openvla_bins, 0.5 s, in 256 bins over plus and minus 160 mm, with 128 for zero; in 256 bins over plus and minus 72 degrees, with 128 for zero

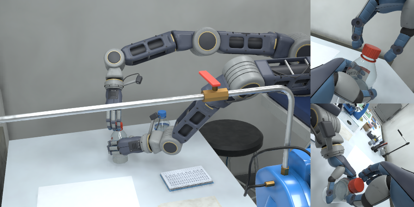R -125 68 1525, 3 92 38, -3 38 -92, 43, tips 12 12 105, 17 67 106, 4 67 106, -11 68 102. L -132 134 1568, -52 2 85, 83 -22 51, 36, tips 13 -15 103, 17 -63 104, 4 -65 105, -10 -69 102. Camera 787, -2 -92 -38

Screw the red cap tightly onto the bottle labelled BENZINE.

128 130 127 128 128 128 80 128 135 128 128 120 128 128 119 128 128 121 128 128 128 128 128 128 128 66 128 128 128 128 128 128 128 128 128 128 128 128
